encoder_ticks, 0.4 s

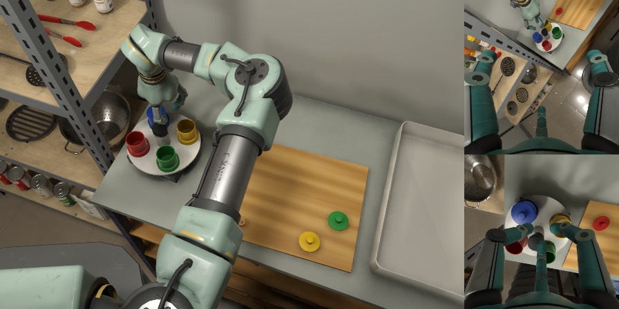R joints 97 27 -109 85 -113 84 -16, 593 -152 990, 14 1 -99, -65 -75 -10, 31, tips 0 -24 147, 21 12 146, -20 11 147. L joints 89 49 -37 141 -118 113 -88, 373 136 1263, 46 -51 -73, -80 -60 -8, 142, tips 0 82 147, 71 -41 147, -71 -41 147. Torso joints 435. Base. Camera -30 -308 1784, 52 0 -86, -5 -100 -3
3153,2359,813,3012,759,3001,1871,31,0,-24,147,21,12,146,-20,11,147,3056,2607,1629,3652,711,3337,1041,142,0,82,147,71,-41,147,-71,-41,147,435,0,0,2048

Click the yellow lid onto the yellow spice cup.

3175,2613,734,3467,359,2957,2204,32,0,-24,147,21,12,147,-21,12,147,3056,2607,1627,3651,710,3337,1041,142,0,82,147,71,-41,147,-71,-41,147,435,0,0,2048
